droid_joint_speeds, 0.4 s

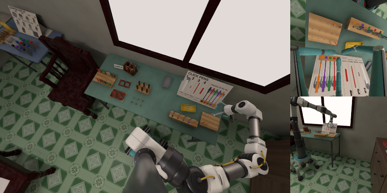R joints 65 45 -79 58 -86 76 96, 609 -273 948, -5 25 -97, -4 97 25, 20, tips 0 -17 168, 14 8 168, -14 8 167. Torso joints 540. Base. Head 39 69. Camera 20 25 2039, 28 23 -93, 63 -78 -1

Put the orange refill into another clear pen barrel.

[0.10, -0.15, -0.18, -0.01, -0.37, -0.05, -0.16, 0.89, 0.000, 0.000, 0.000, 0.000, 0.000, 0.000, 0.000, 0.000, 0.000, 0.000, 0.000, 0.000, 0.000, 0.00, 0.00]
